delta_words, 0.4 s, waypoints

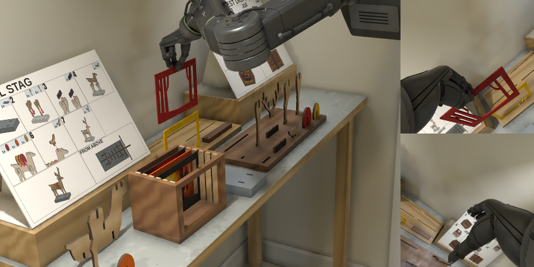R 109 244 1818, 0 100 0, -82 0 57, 81, tips 13 -10 103, 18 89 104, 3 89 105, -11 90 102, -24 88 86. L -85 460 1585, -10 99 8, 80 13 -58, 0, tips 13 -35 103, 19 -44 105, 6 -44 104, -9 -36 47, -18 -35 42. Base. Camera 763, -2 38 93, 100 5 0

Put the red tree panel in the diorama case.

R right 0 L right 31 down 3 near 169 cw 1t503471483i496516491m498514490r500501500l500500500 B500500500
